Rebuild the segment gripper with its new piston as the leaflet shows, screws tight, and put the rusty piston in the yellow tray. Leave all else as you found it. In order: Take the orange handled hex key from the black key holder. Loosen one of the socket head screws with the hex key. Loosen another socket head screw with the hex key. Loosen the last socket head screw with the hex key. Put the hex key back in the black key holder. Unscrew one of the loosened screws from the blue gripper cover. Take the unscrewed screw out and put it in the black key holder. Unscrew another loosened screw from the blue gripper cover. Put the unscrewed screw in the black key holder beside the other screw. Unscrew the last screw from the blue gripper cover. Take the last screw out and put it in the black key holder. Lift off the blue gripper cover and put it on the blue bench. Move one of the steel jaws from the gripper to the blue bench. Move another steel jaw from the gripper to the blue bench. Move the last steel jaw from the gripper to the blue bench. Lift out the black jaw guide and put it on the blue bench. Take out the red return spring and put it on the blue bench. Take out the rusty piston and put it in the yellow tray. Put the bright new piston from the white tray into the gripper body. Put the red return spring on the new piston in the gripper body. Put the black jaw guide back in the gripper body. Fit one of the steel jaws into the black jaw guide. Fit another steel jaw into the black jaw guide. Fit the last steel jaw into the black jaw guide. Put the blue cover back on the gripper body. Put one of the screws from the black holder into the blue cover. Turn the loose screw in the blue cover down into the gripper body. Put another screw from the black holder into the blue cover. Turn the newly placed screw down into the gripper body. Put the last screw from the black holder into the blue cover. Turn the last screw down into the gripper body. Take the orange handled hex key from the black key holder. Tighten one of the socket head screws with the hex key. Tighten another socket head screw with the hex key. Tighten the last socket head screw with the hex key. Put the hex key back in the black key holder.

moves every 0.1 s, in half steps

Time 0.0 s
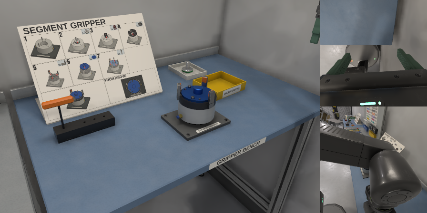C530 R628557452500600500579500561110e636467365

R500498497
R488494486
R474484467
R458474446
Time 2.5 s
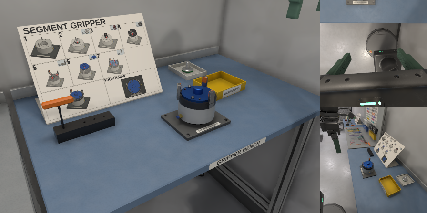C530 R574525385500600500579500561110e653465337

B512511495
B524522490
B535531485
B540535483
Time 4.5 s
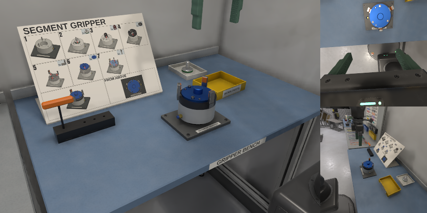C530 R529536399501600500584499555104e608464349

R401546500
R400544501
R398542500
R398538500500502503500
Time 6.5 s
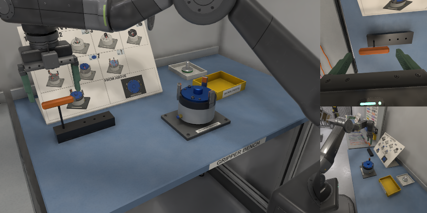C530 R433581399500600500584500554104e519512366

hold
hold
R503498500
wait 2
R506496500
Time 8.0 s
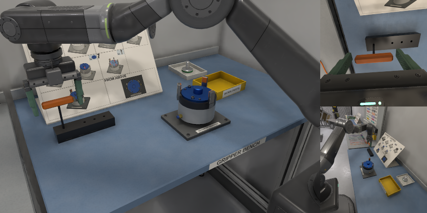C530 R433591399500600500585500553104e518514366

R503512500
hold
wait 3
R503498500500500500460
R503498500500500500460
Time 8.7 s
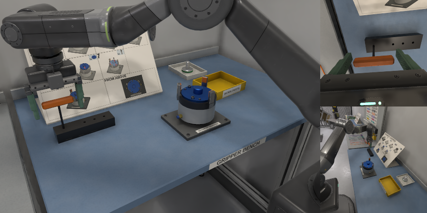C530 R433593399500600500585500553104e518514366

R503498500501500501460
hold
R504498498500500500460
R504498498500500500490
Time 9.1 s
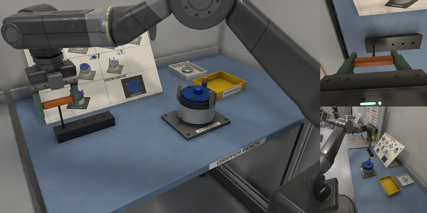C530 R433593399500600500585500553079e518514366

R503492500500500500490
R503478500500500500490
R504468501
R506464500
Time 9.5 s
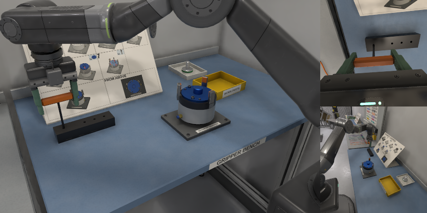C530 R433590399500600500585500553079e519513366

R506464500
R503464500
R501474499
hold
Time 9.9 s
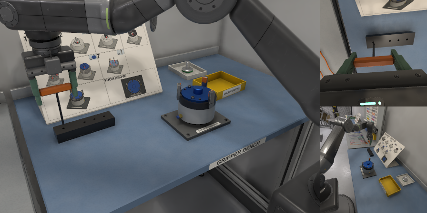C530 R434583399500600500585500553079e520511366

hold
hold
R513480504500516500500
R526462508500534500500
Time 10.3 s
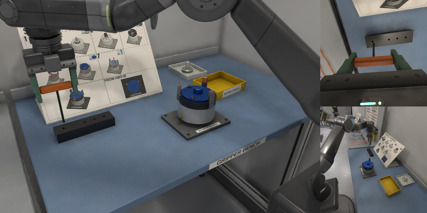C530 R434582399500600500587500550079e520510366

R553452517500552500500
R577452523500566500500
R591450529500576500500
R597452529500578500500
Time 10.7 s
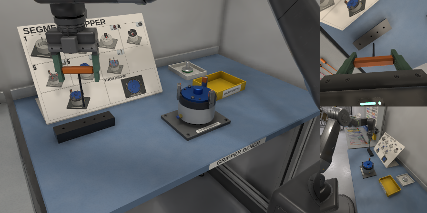C530 R451571405500600500600500498079e532497367

R600458531500580500500
R601462530500580500500
R603466528500578500500
R605466528499578499500
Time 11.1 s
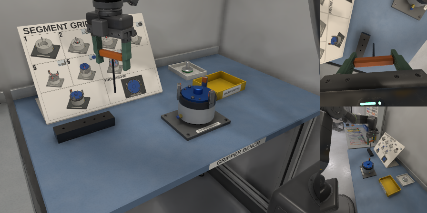C530 R470564411500600500586500448079e549483368

R604468530499580499500
R601470533500580500500
R603474534501580499500
R604478535501578499500
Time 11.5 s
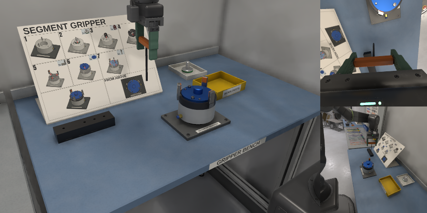C530 R494558419500600500535500406079e565474368

R603484534500578500500
R603488531500578500500
R600494528500576500500
R591500526501570499500
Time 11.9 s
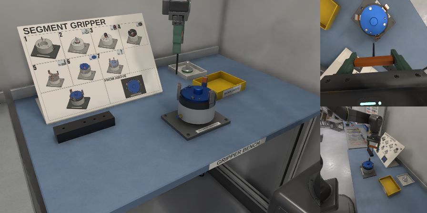C530 R513556425499600500485500401079e579469366

R566510518500552497500
R538518509499534499500
R516514504500518500500
hold
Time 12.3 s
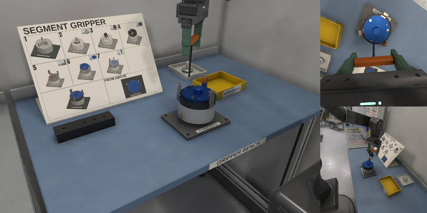C530 R523559428500600500457499410079e583468366

hold
hold
R501500499
R503502500
R504516504
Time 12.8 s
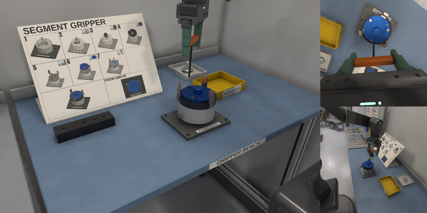C530 R523560428500600500457500410079e583468366

R506532508
R506534508
R507526504
R506514500
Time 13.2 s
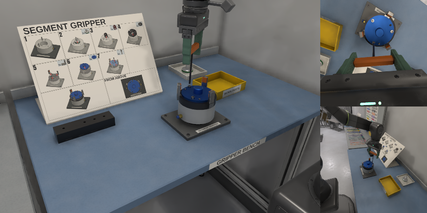C530 R524566430500600500457500410079e581469368

hold
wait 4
R499498499
hold
hold
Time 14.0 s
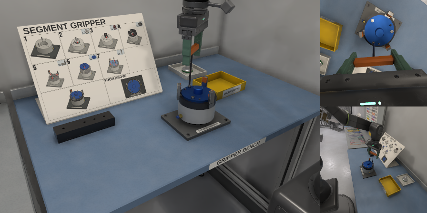C530 R523567430500600500457500410079e581469368

hold
R504502498
R503506497
R501510499500494500500
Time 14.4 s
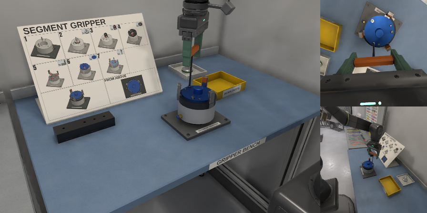C530 R524568429500600500458500409079e581469368

R501510499500484500500
R501506499500458500500
R501502499500432500500
R503502500500418500500
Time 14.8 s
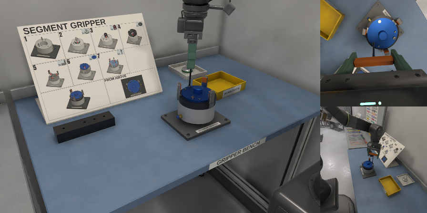C530 R524569430500600500493500400079e580469369

R503502500500414500500
R503502500500414500500
R503502500499416499500
R501502499499416499500
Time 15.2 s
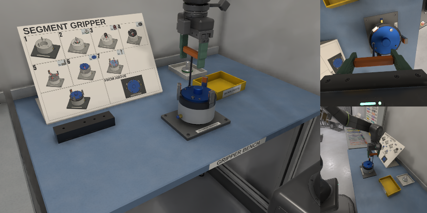C530 R524569430500600500553500415079e581469369

R501502499500422500500
R503502497500450500500
hold
hold
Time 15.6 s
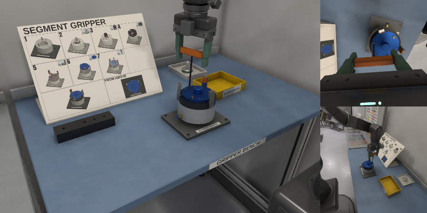C530 R524569430500600500576501435079e581469369

hold
R501500499499458499500
R501500499499414499500
R501500499500398500500
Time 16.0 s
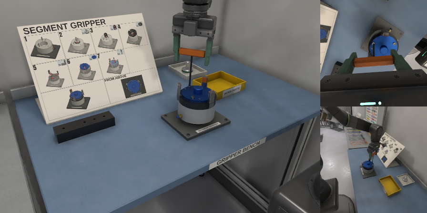C530 R523569430500600500596500470079e580469369

R501500499500398500500
R501500499500398500500
R503500500500396500500
R501500499500396500500
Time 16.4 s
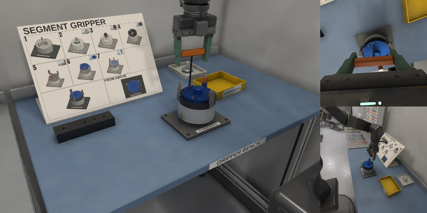C530 R523568430499600500593500536079e581469369

R500500500500398500500
R500500500501398499500
R501500499500396500500
R501500499500396500500
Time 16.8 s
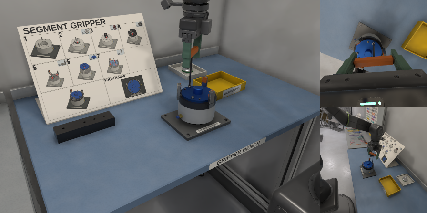C530 R523568430500600500533500594079e580469369

R501500499500398500500
R501502499500398500500
R501502499500396500500
R501502499500396500500
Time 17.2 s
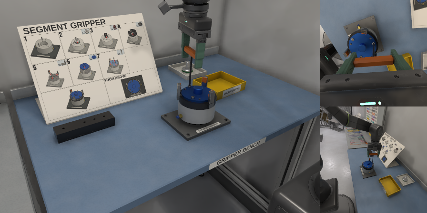C530 R523568429500600500458500591079e580469369

R501502499500398500500
R503502497500398500500
R503502497500396500500
R503500497500396500500
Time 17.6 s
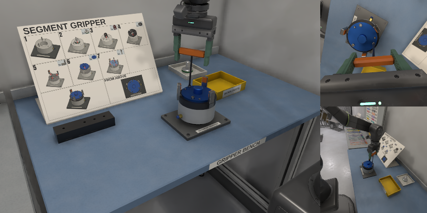C530 R523568429500600500407500536079e580469369

R501500499500398500500
R501500499500398500500
R501500499500398500500
R503500500500396500500
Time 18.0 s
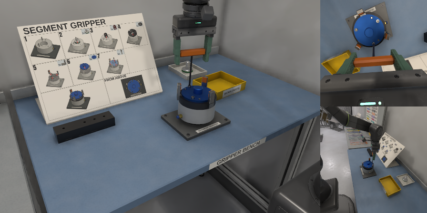C530 R524568429500600500408500461079e580469369

R503500500500404500500
R503500500500440500500
R503500500500478500500
hold
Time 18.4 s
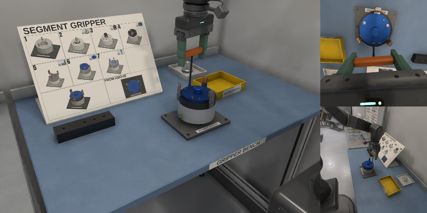C530 R524568430499600500428500431079e581469369

hold
R501492499500512500500
R500486500500528500500
R500486500500562500500
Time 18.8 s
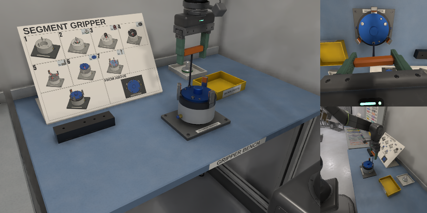C530 R524567430499600500421500438079e581469368

R501494499500592500500
R501498499500606500500
R501500499500608500500
R501500499500608500500
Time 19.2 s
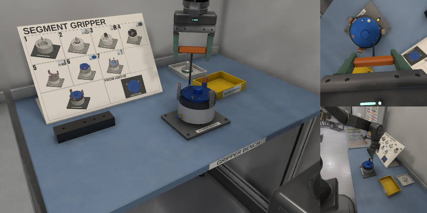C530 R523567430500600500401500517079e581469368

R501500499500608500500
R501498499500608500500
R501498499500610500500
R501498499500610500500
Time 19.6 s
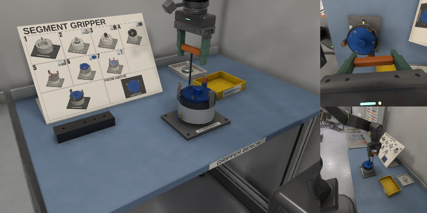C530 R523567429500600501445499583079e581469368

R501500499500608500500
R501500499499608501500
R501500499499610501500
R503498500500610500500
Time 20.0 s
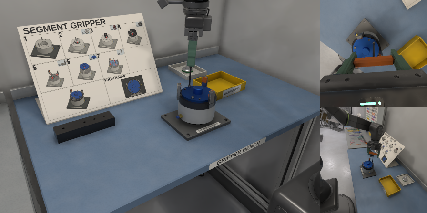C530 R523567429500600500523500597079e581469368

R503498500500608500500
R503498500500608500500
R503498500500610500500
R500500500500610500500
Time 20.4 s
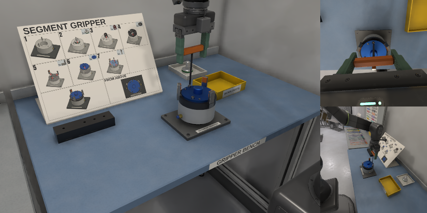C530 R523567430500600500586500550079e581469368

R501500499500608500500
R501498499500608500500
R501498499501610501500
R501498499501610501500
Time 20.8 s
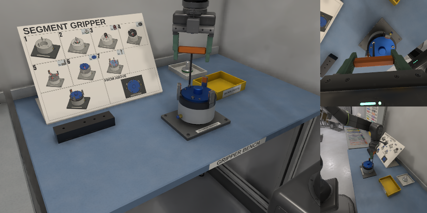C530 R523567430500600500596500472079e581469368

R504498498499608501500
R504498498499608501500
R503498500500610500500
R501500499500610500500
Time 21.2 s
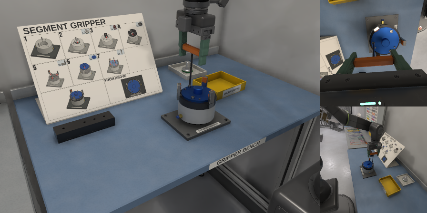C530 R524567430500600500545500411079e581469368

R500500497500602500500
R501498499500564500500
R501498499
hold
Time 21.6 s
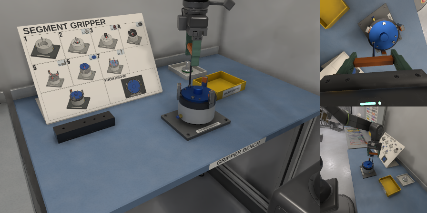C530 R524567429500600500509500400079e581469368

hold
R503500500
R503504500
R501508499500496500500
R501510499500484500500
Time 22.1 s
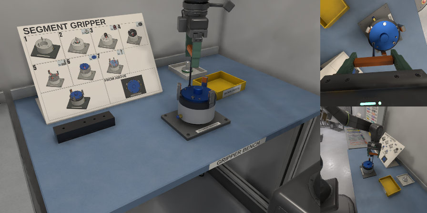C530 R524568430500600500512500401079e581469369

R501506499500446500500
R503502500500410500500
R501502499500394500500
R501500499500390500500
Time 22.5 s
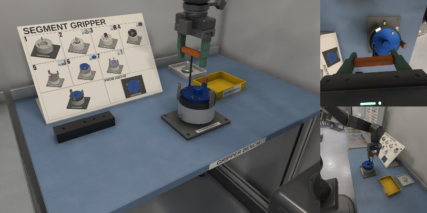C530 R524568430500600500569500428079e581469369

R501502499500388500500
R503502500500388500500
R503502500500390500500
R501502499500390497500
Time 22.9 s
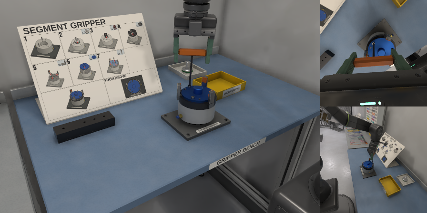C530 R524568430499600500600501502079e581469369

R500502500500390497500
R500502500500390500500
R501502499500390500500
R501502499500390500500
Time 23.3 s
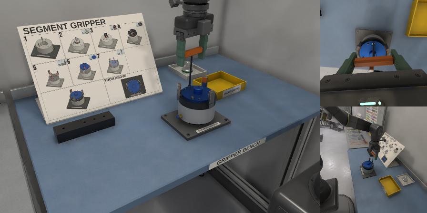C530 R523568430500600500574500567079e580469369

R501502499500390500500
R501502499500390500500
R501502499500388500500
R501502499500388500500
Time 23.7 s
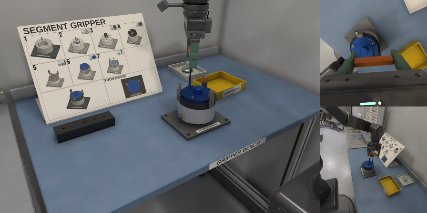C530 R523568429500600500490500600079e580469369

R501502499500390500500
R501502499500390500500
R501502499500390500500
R501502499500390500500
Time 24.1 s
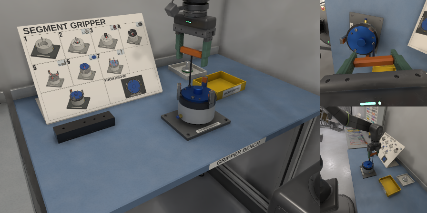C530 R523568429500600500427500569079e580469369

R501502499500390500500
R501502499500390500500
R501502499500390500500
R501502499500388500500
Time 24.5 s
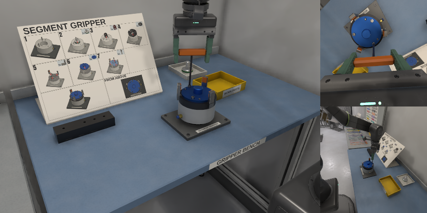C530 R523568429500600500401500484079e580469369

R501502499500388500500
R501502499500398500500
R503502500500436500500
R503502500499476501500
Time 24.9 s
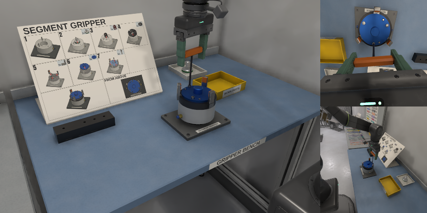C530 R524568429500600500427500432079e580469369

hold
R501502499500500500500
R501500499500502500500
R501490499500514500500
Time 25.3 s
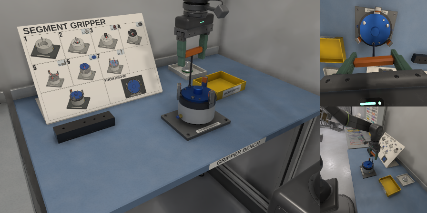C530 R524568429500600500427500432079e581469369

R501482499500530500500
R501480496500556500500
R503484494500582500500
R503488491500598500500
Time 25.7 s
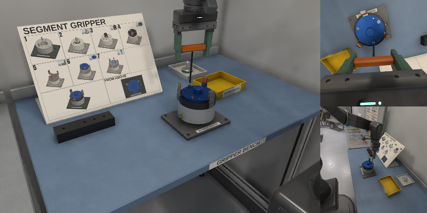C530 R524565429500600500404500473079e582469367

R503488491500606500500
R503490489500608500500
R504492487500610500500
R502494486500610500500
